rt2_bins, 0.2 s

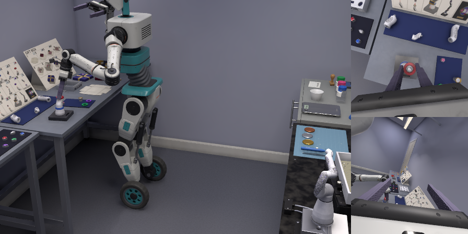R 321 87 543, 28 96 -7, 94 -26 21, 128. L 305 484 125, 26 11 -96, 40 -92 0, 42. Base. Camera -1066 2657 1041, 27 -88 -39, -96 -29 0

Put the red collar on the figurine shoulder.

0 128 128 128 128 128 128 0 128 128 126 126 128 128 192 128 128 128
